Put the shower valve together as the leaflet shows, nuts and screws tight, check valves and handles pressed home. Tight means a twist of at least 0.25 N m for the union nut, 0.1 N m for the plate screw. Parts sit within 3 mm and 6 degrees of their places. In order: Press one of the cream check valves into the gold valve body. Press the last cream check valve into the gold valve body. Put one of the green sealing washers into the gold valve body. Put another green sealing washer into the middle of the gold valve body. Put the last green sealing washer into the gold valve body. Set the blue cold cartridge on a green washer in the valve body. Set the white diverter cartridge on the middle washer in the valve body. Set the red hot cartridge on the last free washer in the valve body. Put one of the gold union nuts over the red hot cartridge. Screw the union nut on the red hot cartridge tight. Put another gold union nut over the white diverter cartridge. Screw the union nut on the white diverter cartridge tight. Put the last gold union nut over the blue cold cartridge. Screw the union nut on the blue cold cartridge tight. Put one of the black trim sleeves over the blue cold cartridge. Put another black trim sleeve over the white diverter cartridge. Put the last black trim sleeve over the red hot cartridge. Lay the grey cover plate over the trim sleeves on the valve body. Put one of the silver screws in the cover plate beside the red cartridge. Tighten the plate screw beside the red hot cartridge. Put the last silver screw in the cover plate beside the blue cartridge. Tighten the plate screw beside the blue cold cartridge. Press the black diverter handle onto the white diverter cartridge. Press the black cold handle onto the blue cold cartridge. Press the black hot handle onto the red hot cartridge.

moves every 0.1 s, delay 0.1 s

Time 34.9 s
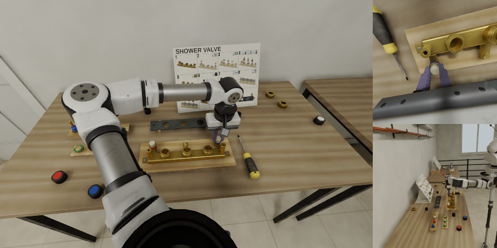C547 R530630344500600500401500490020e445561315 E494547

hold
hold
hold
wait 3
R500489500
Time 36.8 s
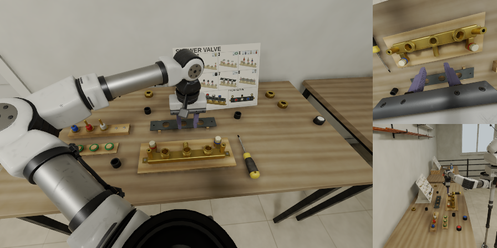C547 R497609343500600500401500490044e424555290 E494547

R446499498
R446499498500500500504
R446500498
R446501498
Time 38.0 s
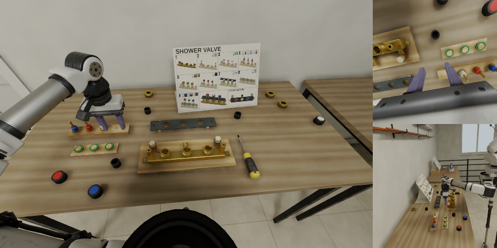C547 R432610341500600500401500490051e408564255 E494547

R474539499500499500497
R488542500
R495535500
R499525500
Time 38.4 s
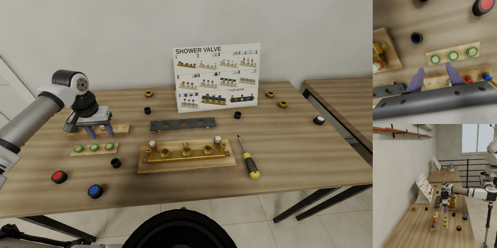C547 R420623340500600500401500489053e407572251 E494547

R500518499
R500509500
hold
R500500500
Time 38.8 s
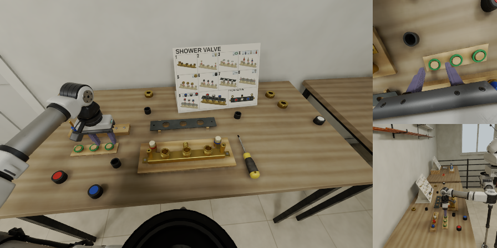C547 R420631340500600500401500489050e407575251 E494547

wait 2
R500504500500500500503
R500508501500500500495
R501513501
R501514501500501500494
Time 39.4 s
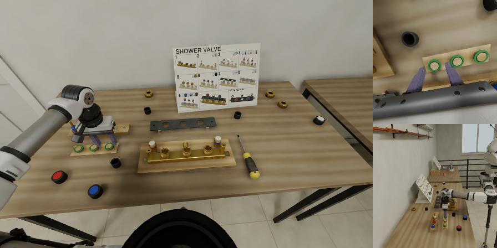C547 R420633341500600500401500489050e407576251 E494547

R501512500
R500508500500500500500
hold
R500501500
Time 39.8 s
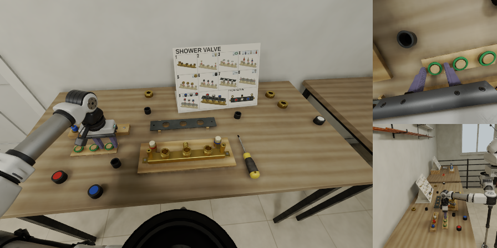C547 R420637341500600500401500490044e407578251 E494547

hold
R500500500500500500485
hold
hold
hold
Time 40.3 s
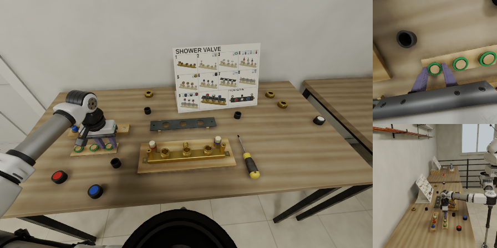C547 R420637341500600500401500490034e407579251 E494547

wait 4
R500491500
R501480500
R501467500
R502458500
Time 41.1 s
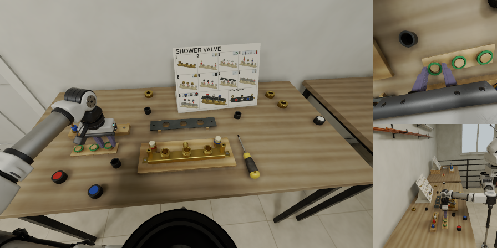C547 R420634341500600500401500489034e407577251 E494547

R506453500
R514455499
R529469497
R542485495
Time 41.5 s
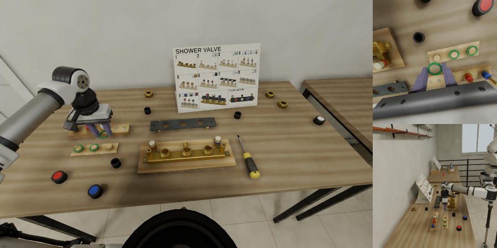C547 R423616341500600500401500490034e408568252 E494547

R550496495
R552499495
R552500495
R552500495
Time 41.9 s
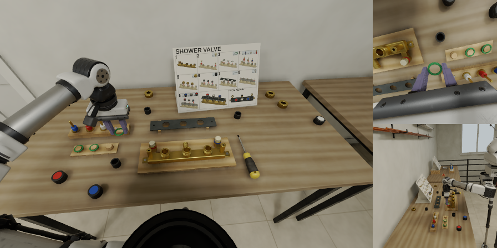C547 R441612339499600500401500489034e409564255 E494547

R552500495
R552500494
R552501494
R552501495
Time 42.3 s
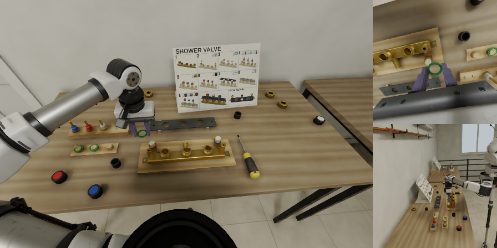C547 R460612337499600500401499489034e410562263 E494547

R552501495
R552500495
R553500495
R552500495
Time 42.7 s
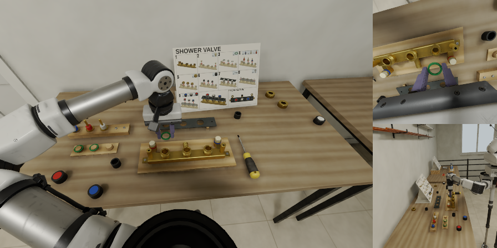C547 R483613334500600500401500489034e415559276 E494547

R552500495
R552501495
R551503495e530489538
R547507495
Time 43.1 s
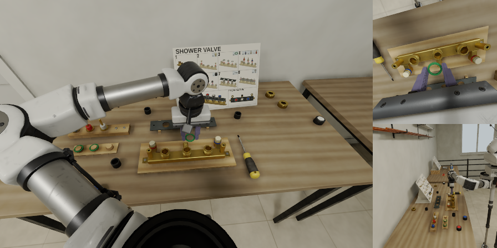C547 R502613333500600500401500489034e424556291 E494547

R533515497
R518523499
R506523500
R502517499
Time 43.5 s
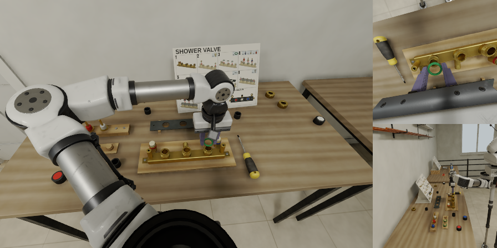C547 R518617331500600500401500489034e433555302 E494547

R501509499
hold
hold
hold
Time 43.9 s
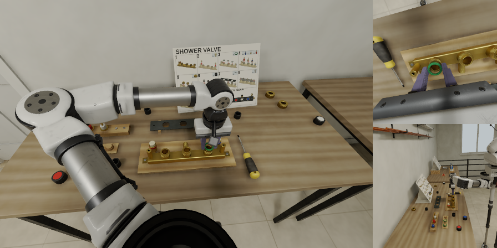C547 R519623331500600500401500490034e433557303 E494547

R499500501
R499502500
R499503500
R499503500
R499503500
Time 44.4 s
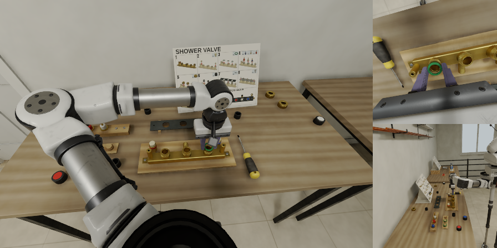C547 R519624331500600500401500490034e433557303 E494547

R499503500
R500504500
R500503500
R500503500
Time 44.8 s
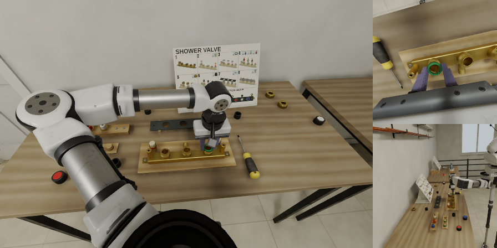C547 R519626331500600500401500490034e433558303 E494547

R500503500
R500500500
hold
hold
hold
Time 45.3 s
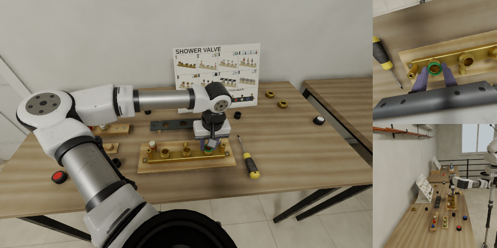C547 R519626331500600500401500490034e433558303 E494547

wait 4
R501501500
hold
R501502499
R500502499
R500502499
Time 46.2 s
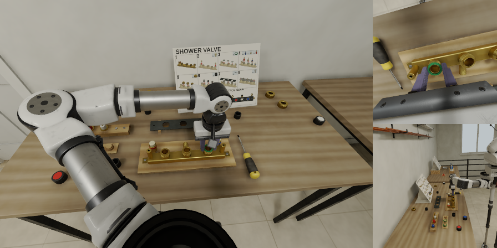C547 R519626331500600500401500490034e433558304 E494547

R500502500
hold
R500500500
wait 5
R500500500500500500514
R500500500500500500512
hold
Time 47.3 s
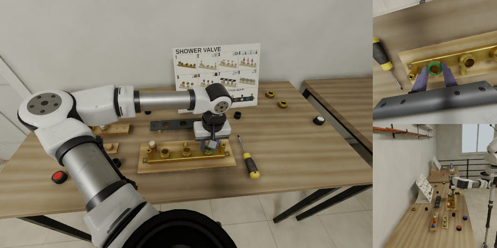C547 R519627330500600500401500490034e433559304 E494547

hold
hold
hold
hold
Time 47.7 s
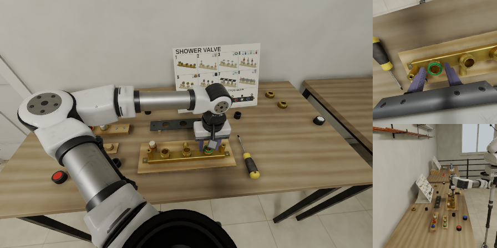C547 R519627330500600500401500490046e433559304 E494547

hold
R500490500
R499480500
R493468501
R484465502500499501500
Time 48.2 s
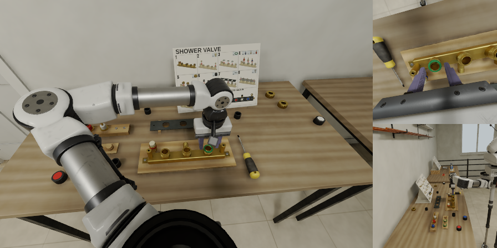C547 R519621330500600500401500489046e433557303 E494547

R468474503500498500500
R453488504500497500500
R445498504500496500500
R444500504500495501500
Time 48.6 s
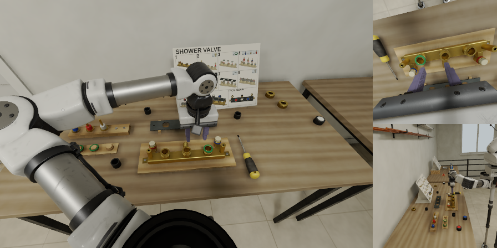C547 R504612332500600500401500486046e425554293 E494547

R445500504500495500500
R445499505500496500500
R445500505500496500500
R445500505500496501500
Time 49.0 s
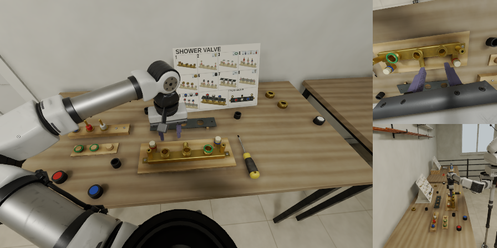C547 R482612334500600500402501480046e415558275 E494547

R444500504500496501500
R444499504500496501500
R444500504500496500500
R445500505500495501500
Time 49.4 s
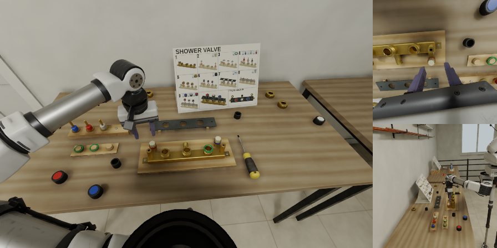C547 R460612335500600500403500475046e410561262 E494547

R445501504500495501500
R445501504500496501500
R445501504500496500500
R445500505500496500505
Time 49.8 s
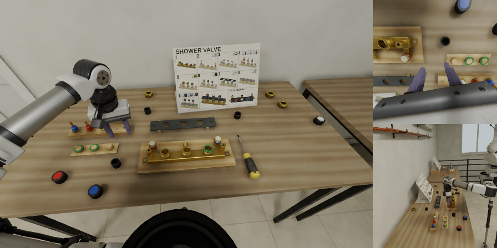C547 R437612337500600500405500469046e408564253 E494547

R445499505500496500500
R445500506500496501500
R448509505500496501500
R455520504500496501504
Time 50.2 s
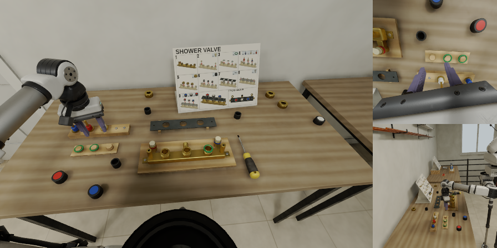C547 R418612339500600500407500464047e408565250 E494547

R472532503501497501497
R489538502
R498536501
R500528500
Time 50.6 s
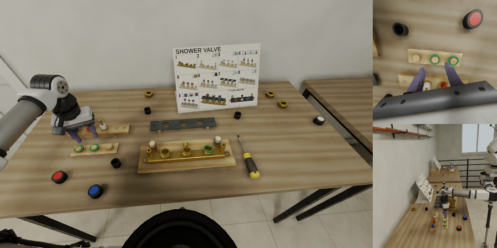C547 R405625340500600500408500461048e407571250 E494547

R500518500
R501509500
R500503500
R500501500
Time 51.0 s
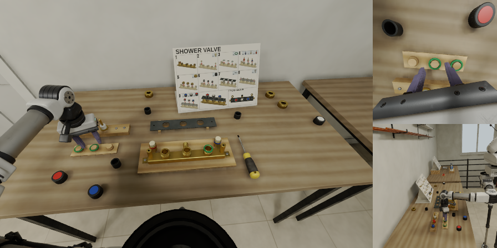C547 R405632340499600501408500461048e407575249 E494547

hold
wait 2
R500502500500500500503
R500505500500500500497
R500508499
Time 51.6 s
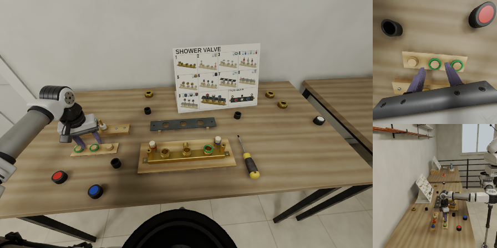C547 R405632340499600501408500461048e407575249 E494547

R500510499
R500510499
R500508499
R500505499
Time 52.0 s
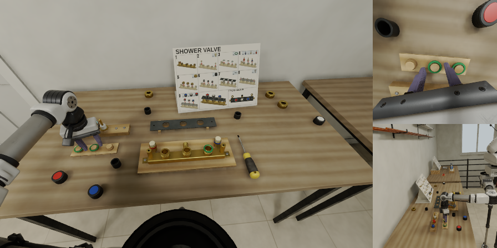C547 R405636340499600501408500461045e407577249 E494547

R500503499
hold
hold
R500500501500500500484
hold
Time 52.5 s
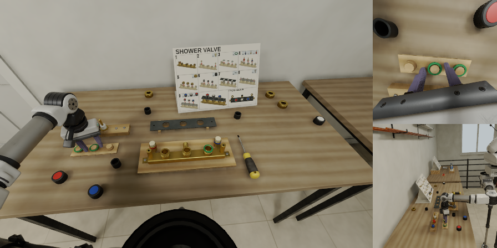C547 R405637339499600501408500461045e407578249 E494547

hold
hold
hold
hold
